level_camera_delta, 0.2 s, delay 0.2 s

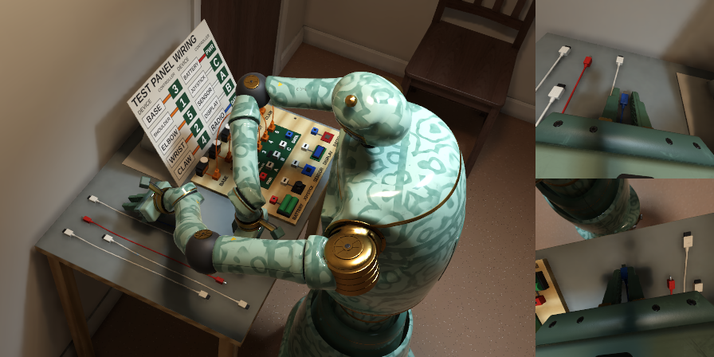R 88 1381 929, 16 99 -7, -39 0 -92, 12. L -251 1404 1086, -76 56 34, 42 2 91, 20. Base. Camera 1433, 7 76 65, 100 -9 0

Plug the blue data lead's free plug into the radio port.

R500500500500500500488 L501512501 B500500500
